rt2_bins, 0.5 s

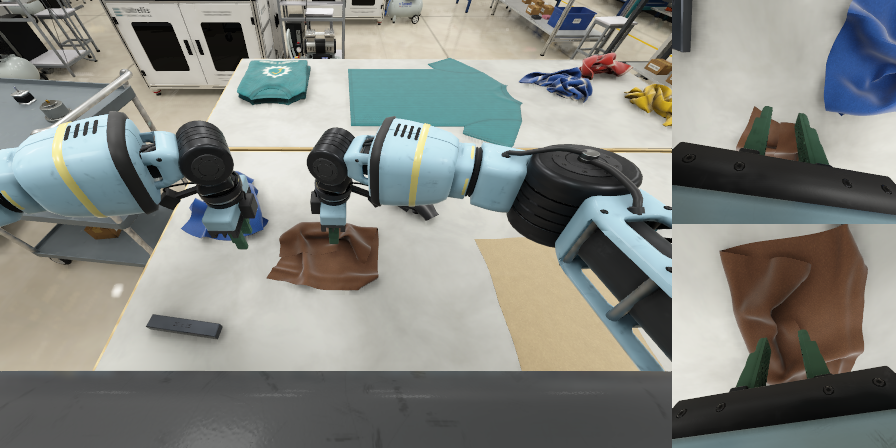R 515 4 881, 1 0 -100, -100 2 -1, 35. L 476 191 916, 0 0 -100, 100 -1 0, 29. Base. Head 0 52. Camera 162 1 1360, 62 0 -79, 0 -100 0

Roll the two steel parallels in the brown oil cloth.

0 60 98 113 128 128 128 190 105 76 88 128 128 128 195 128 128 128 128 128
